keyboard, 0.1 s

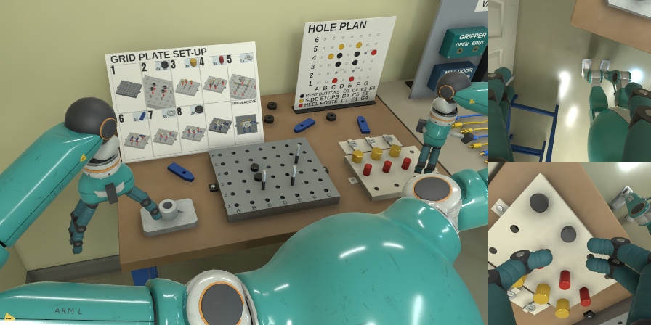R 492 712 836, 0 100 -1, -39 -1 -92, 35, tips 0 -27 130, 12 26 131, -12 25 131. L -213 597 507, 0 100 0, 87 1 49, 126, tips 0 75 145, 12 -74 147, -12 -74 147. Base. Camera 787, 2 65 76, 100 -3 0

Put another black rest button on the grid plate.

R> d1 f8
